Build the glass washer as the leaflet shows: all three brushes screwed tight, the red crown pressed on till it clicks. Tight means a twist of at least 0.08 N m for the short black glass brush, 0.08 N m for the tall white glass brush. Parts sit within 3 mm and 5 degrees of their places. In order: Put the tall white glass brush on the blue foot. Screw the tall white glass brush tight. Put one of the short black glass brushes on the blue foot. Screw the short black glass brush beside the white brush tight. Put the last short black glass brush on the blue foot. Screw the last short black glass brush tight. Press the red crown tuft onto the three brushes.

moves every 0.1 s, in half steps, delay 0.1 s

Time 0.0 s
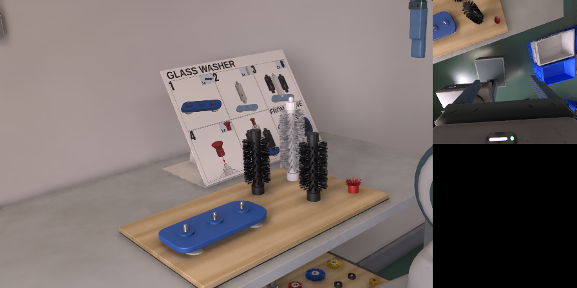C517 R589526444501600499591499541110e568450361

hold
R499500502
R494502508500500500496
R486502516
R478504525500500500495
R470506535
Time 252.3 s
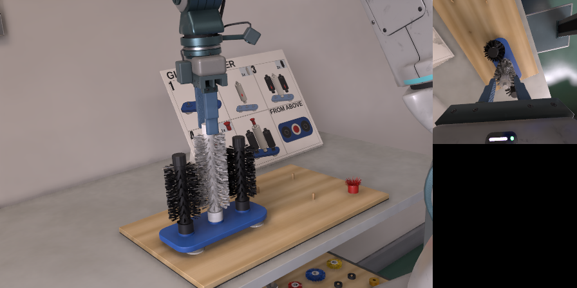C517 R489554453499600499529499404040e527460383

hold
hold
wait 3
R499500498500500500492
hold
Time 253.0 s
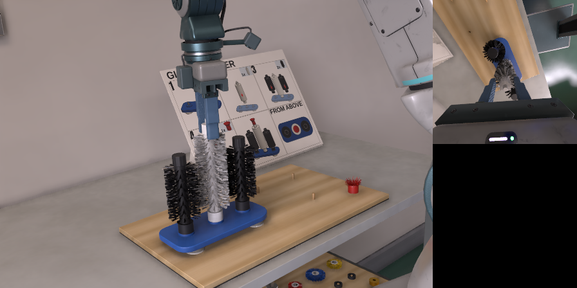C517 R489555453499600499529499404040e527460383

hold
hold
R502500499500500500492
hold
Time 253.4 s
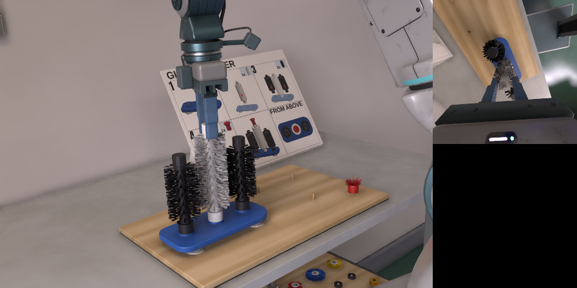C517 R489555453499600499529499404032e527460383

R500500500500500500492
hold
hold
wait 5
R502498499500504500500
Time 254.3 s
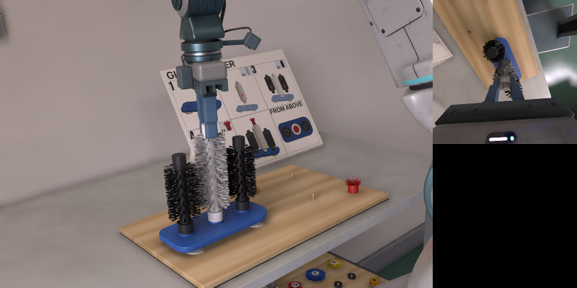C517 R489555453499600499529499404023e527460383

R502498499500506500500
R502498499500508500500
R502498499500510500500
R502498499500510500500
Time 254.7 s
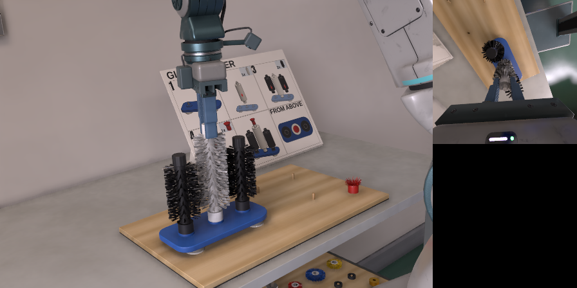C517 R489555453499600499525499403023e527460382

R502498499500510500500
hold
hold
hold
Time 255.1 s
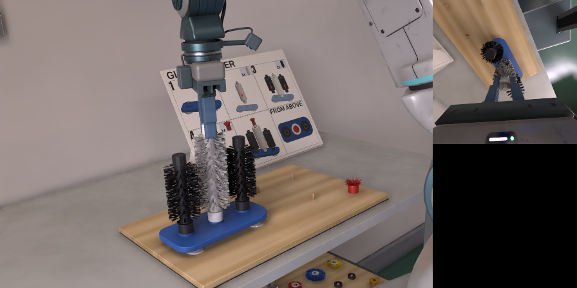C517 R489555453499600499521499402023e526460382

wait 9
R502498499500502500523
hold
hold
hold
R498502499
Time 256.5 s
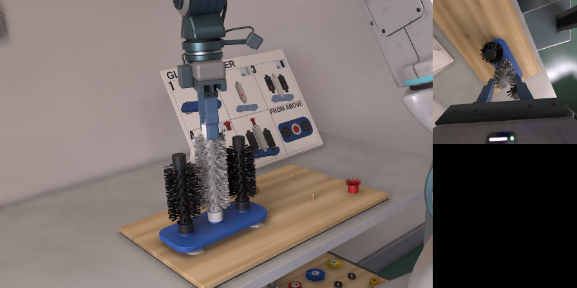C517 R490555453499600499520499402046e527459382

hold
R500500500
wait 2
R500496500
R500492500
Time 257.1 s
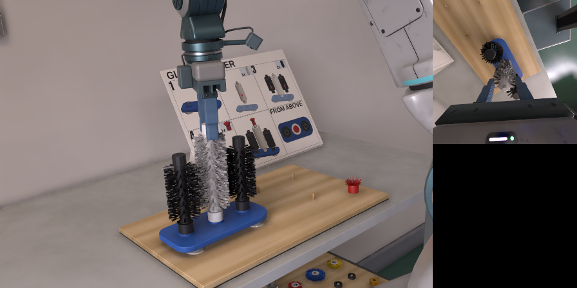C517 R489555453499600499520499402046e527459382

R500484500
R500476500
R502466501
R507462504
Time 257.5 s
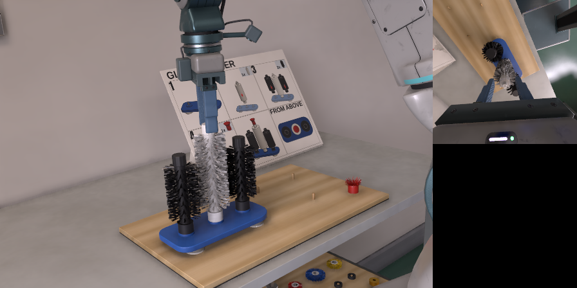C517 R489550453499600499520499402046e528459381

R522462511
R538470518500498500500
R555488524500490500500
R566504529500482500500
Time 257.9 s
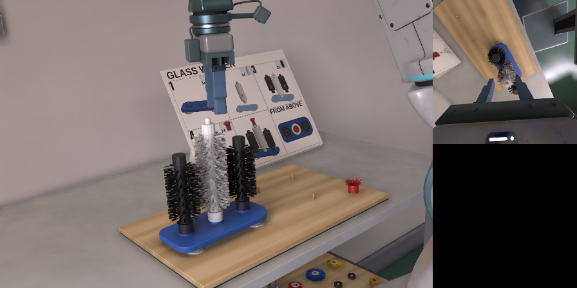C517 R497545456499600499523499403046e532457381

R571516530500476500500
R571522532500472500500
R571524532499470498500
R571524530499470498500
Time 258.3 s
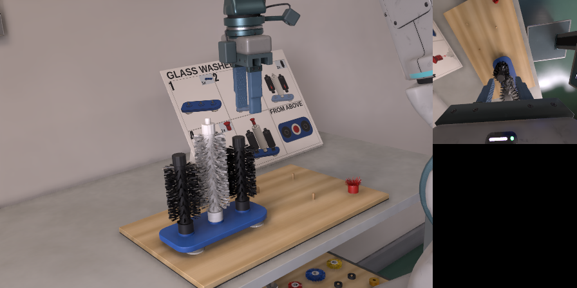C517 R512549462499600499541499409046e535457385

R569522530500470500500
R569522532500470500500
R569524532500470500500
R569524532500470500500
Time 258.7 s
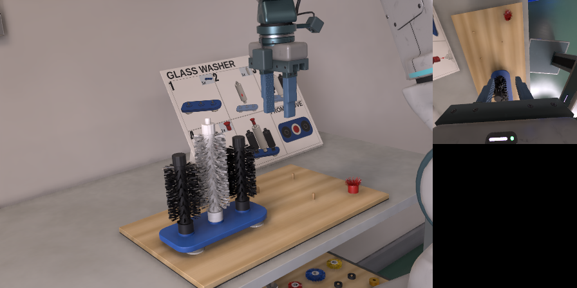C517 R524553468499600498558499418046e537458389

R571522530502468499500
R571522530502468499500
R571524530500470500500
R572524534500470500500
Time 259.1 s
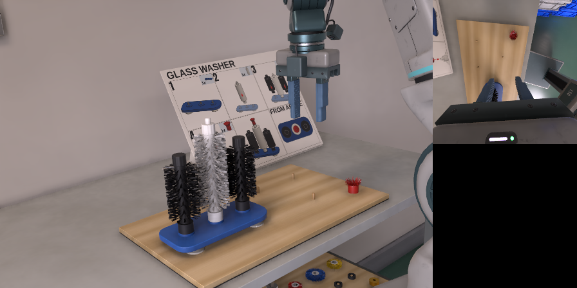C517 R539558474499600499575499434046e541460396

R572526534500470500500
R569526532500470500500
R564534530500470500500
R555544526500470500500
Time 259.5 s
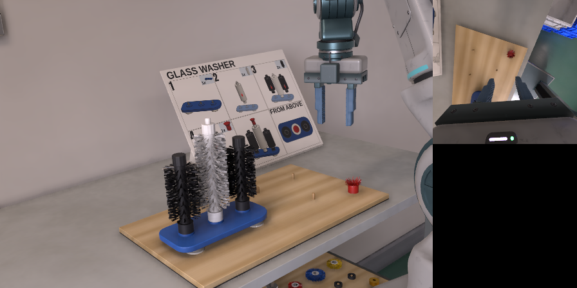C517 R556564482500600498589499454046e546465407

R543556521502470499500
R531564514502472499500
R519566507500474500500
R509562504500476500500
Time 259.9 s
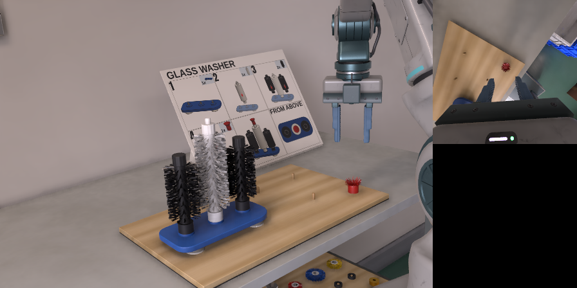C517 R563575485500600498596499471046e549468413

R504554501502482499500
R500546500502488499500
R498536501
R498530501
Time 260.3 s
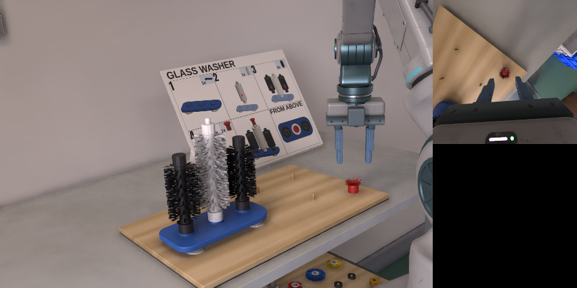C517 R564587486500600499598499482046e550473420

R498518501500500500500e491510511
R500510500
hold
hold
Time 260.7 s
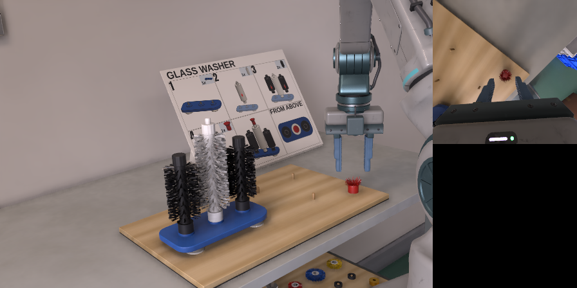C517 R563590486500600498598499482046e549475421

hold
hold
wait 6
R500504500
R500510500
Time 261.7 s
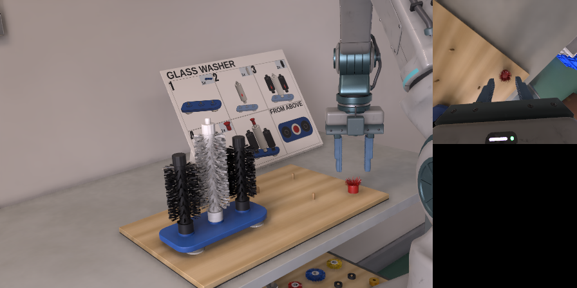C517 R563590486500600499598499482046e549475422

R500512500
R500510500
R500510500
R500512500
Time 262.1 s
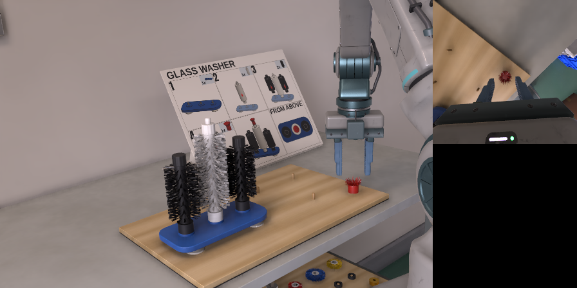C517 R563592486500600499598499482046e549476423

R500512500
R500512500
R500512500
R501512502
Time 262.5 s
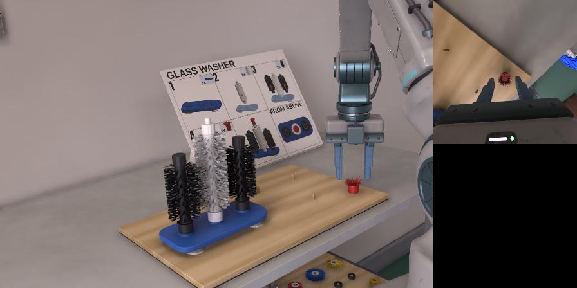C517 R564595486500600498598499482046e549477424

R501510502
R500510500
R500510500
R500512500
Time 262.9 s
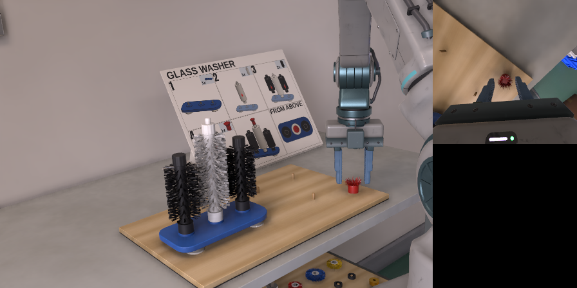C517 R563597486500600499598499482046e549478425

R502512499
R502512499
R502512499
R500512500
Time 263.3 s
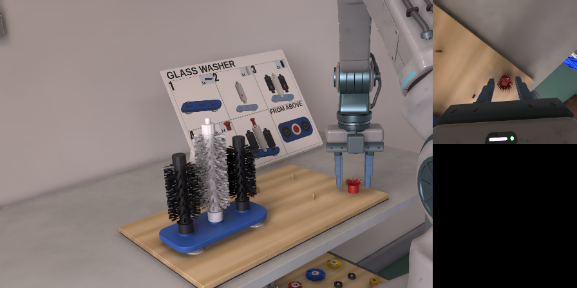C517 R564599486500600499598499482046e549479426

R500510500
R500506500
hold
hold
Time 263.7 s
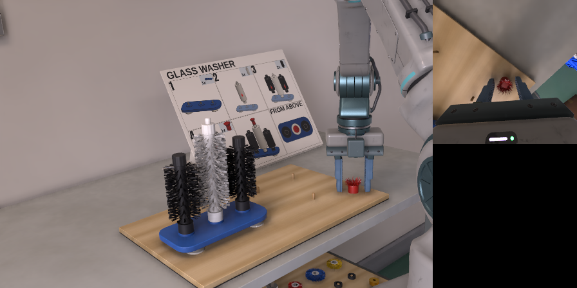C517 R564601486500600499598499482046e549480427

hold
hold
R500500500500500500490
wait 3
R500500500500500500464
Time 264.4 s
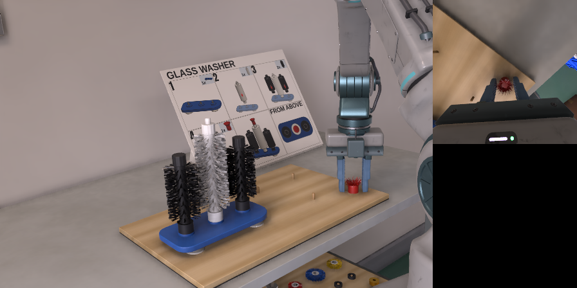C517 R564601486500600499598499482036e549480427

hold
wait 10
R500500500
R500498500
R500496500
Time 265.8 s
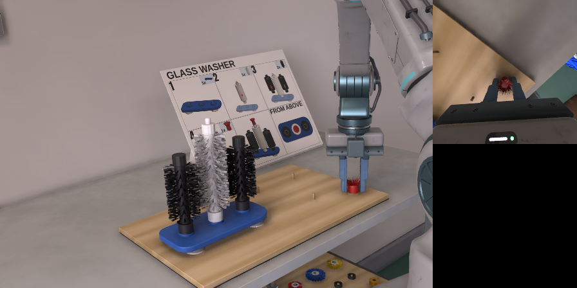C517 R564601486500600499598499482027e549480427

R500494500
R502490499
R502488499
R502486499
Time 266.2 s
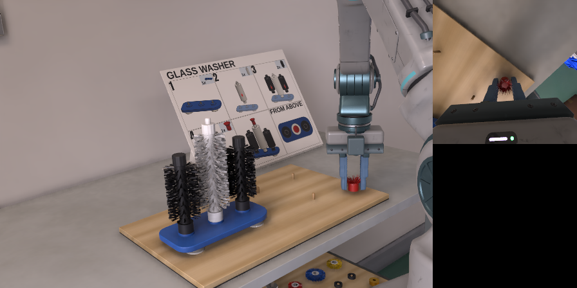C517 R564600486500600499598499482027e549480427

R500486500
R500490500
hold
hold
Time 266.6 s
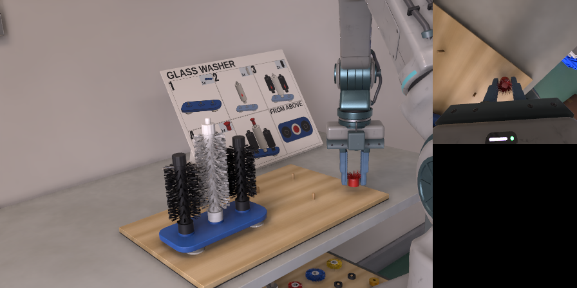C517 R564597486500600499598499482027e549478425

hold
R500498500
R500494500
R500486500
R500480500
R498472501
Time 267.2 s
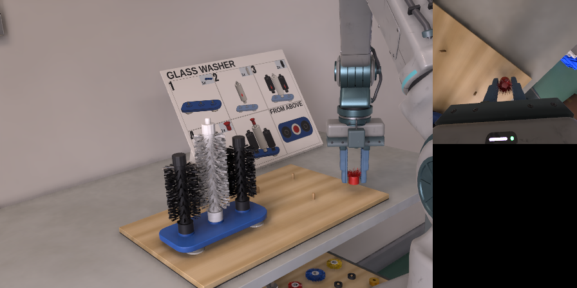C517 R564596486500600499598499482027e549478425

R499466502
R498458501
R500454500
R499446498
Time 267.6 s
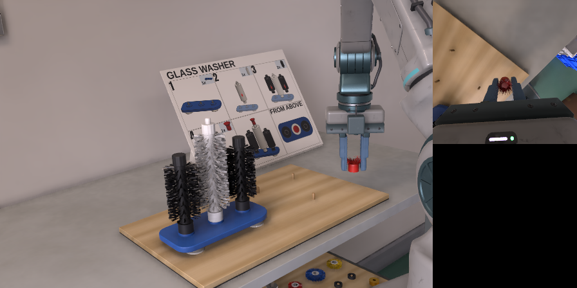C517 R564587486500600499598499482027e549474420

R499440498
R495434495500498500500
R489432491
R480434487499496498500
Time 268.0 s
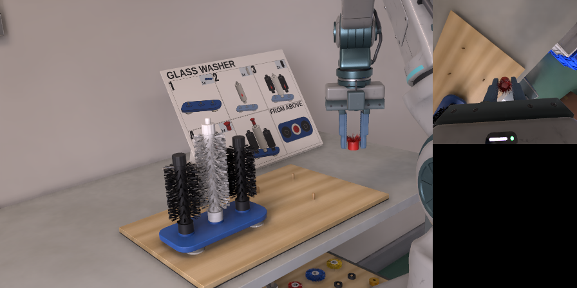C517 R563573485500600499599499483027e549468413

R471436485498496499500
R462440484498496501500
R455444481
R450450477500496500500
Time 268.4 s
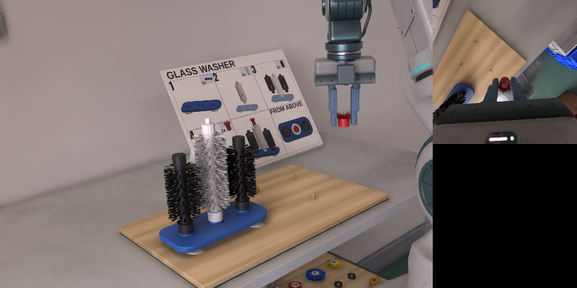C517 R555561482501600498599499486027e548463405

R447454475500496500500
R447456475500496500500
R448458477500496500500
R445458476
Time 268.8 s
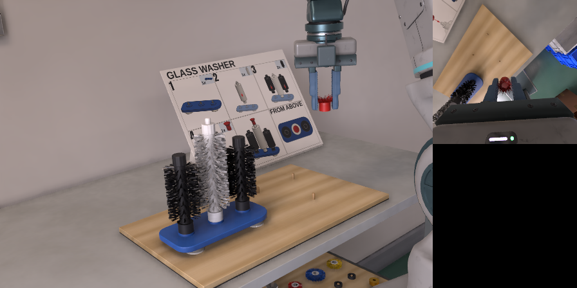C517 R544551476501600499599499489027e547459397

R443458476498496501500
R441460475
R439466476500496500500
R439470474500496500500
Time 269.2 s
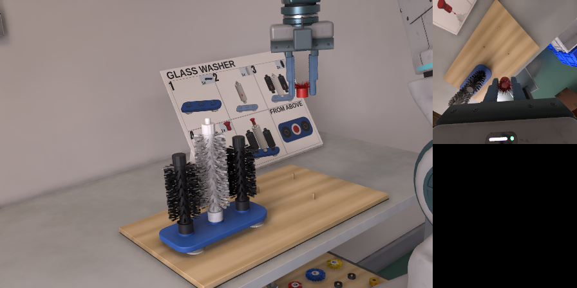C517 R532543471501600499600499491027e545457390

R439474474500496500500
R436478472
R434482471500496500500
R434488471
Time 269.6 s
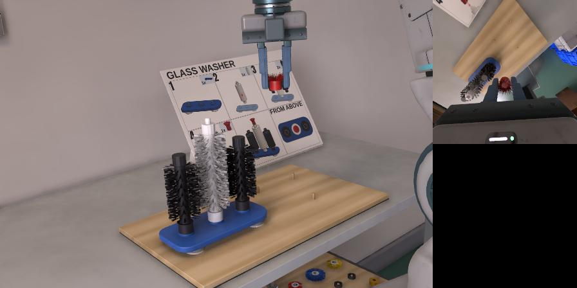C517 R519538465501600499600499493027e544455386

R434494471498496501500
R433496469499496502500
R433496469501496502500
R436500470
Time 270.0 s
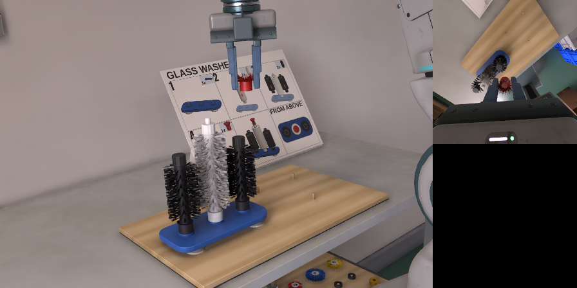C517 R505537459501600499600499496027e541455384

R439504474500498500500
R446508478
R457512481
R469520486
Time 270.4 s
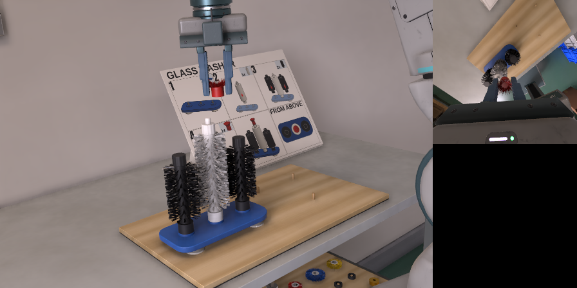C517 R495538454501600499600499497027e539456384

R479526491
R488524495
R495520497
R499514498
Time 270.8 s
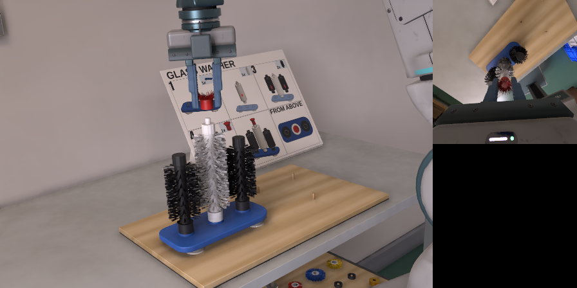C517 R491544453501600498600499497027e536457384

R500510500
R500506500
hold
hold
